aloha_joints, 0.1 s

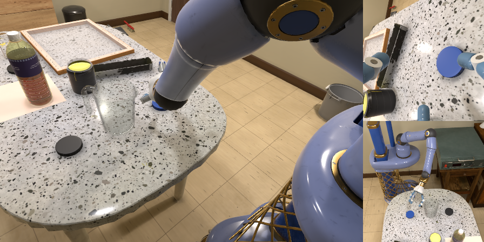R joints 31 60 -39 110 -95 23 -14, 139 -555 121, -46 -71 -53, 28 45 -85, 93, tips 0 -54 147, 47 27 146, -47 27 146. Torso joints 530. Camera 508 -92 530, -53 -51 -68, -75 66 9
[0.546, 1.040, -0.676, 1.924, -1.650, 0.394, -0.244, 0.65, 0.000, -0.054, 0.147, 0.047, 0.027, 0.146, -0.047, 0.027, 0.146, 0.530]

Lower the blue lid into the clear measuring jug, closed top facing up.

[0.621, 1.188, -0.667, 1.799, -1.686, 0.432, -0.148, 0.66, 0.000, -0.054, 0.147, 0.047, 0.028, 0.146, -0.048, 0.028, 0.146, 0.530]
